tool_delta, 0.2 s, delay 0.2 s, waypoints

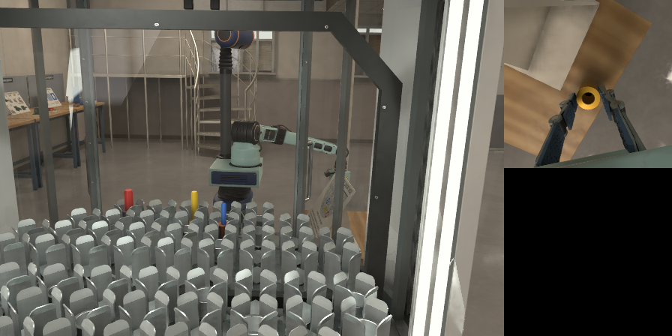R 461 725 2231, -5 100 -5, -65 1 76, 45. Base. Camera 779, 0 23 97, 100 -2 0

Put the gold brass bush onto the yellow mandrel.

R501500487500500500490 B500500500
